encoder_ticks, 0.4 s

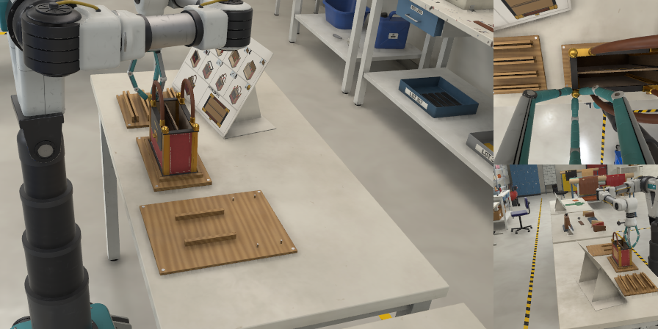R joints 87 -7 -95 87 -94 85 45, 339 228 160, 0 0 -100, -65 -76 0, 16, tips 0 -15 199, 12 8 199, -13 5 199. Torso joints 479. Base. Camera -138 -1256 909, 41 75 -53, 90 -43 8
3032,1966,966,3039,983,3018,2558,16,0,-15,199,12,8,199,-13,5,199,479,0,0,2048

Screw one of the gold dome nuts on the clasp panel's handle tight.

3037,1966,961,3040,989,3012,2216,22,0,-18,199,15,9,199,-16,8,199,479,0,0,2048
